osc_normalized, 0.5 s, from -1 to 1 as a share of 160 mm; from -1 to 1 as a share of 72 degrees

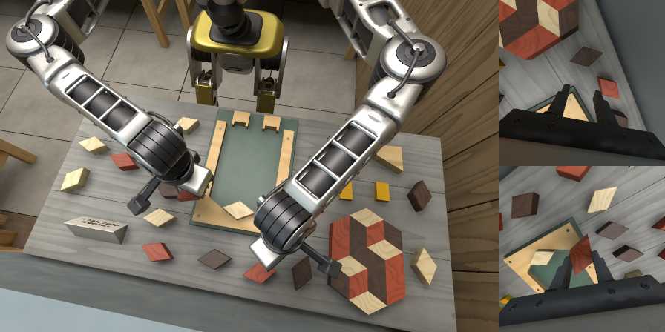R 495 15 104, -1 -1 -100, -25 -97 1, 37. L 585 228 87, 10 12 -99, 76 -65 0, 44. Base. Camera 621 176 641, -34 -8 -94, -17 98 -2

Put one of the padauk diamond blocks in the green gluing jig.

[-0.120, 0.472, -0.114, 0.000, 0.001, 0.179, 0.50, 0.196, 0.291, -0.094, 0.029, -0.049, -0.412, 0.19, 0.000, 0.000, 0.000]
